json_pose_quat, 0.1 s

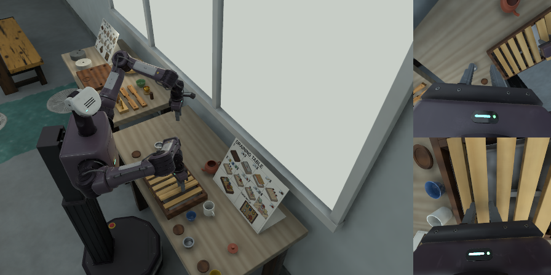R 439 -22 73, 6 -21 -98, -40 89 -21, 29. L 465 296 314, 0 0 -100, -28 -96 0, 37. Base. Camera 436 -1082 1440, 10 72 -69, 99 -14 -1
{"right": {"position": [0.439, -0.022, 0.073], "rotation": [0.006, -0.207, 0.972, -0.108], "gripper": 0.029}, "left": {"position": [0.465, 0.296, 0.314], "rotation": [0.000, 0.990, -0.143, -0.001], "gripper": 0.037}, "base": [0.000, 0.000, 0.000]}

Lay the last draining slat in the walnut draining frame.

{"right": {"position": [0.439, -0.022, 0.068], "gripper": 0.000}}
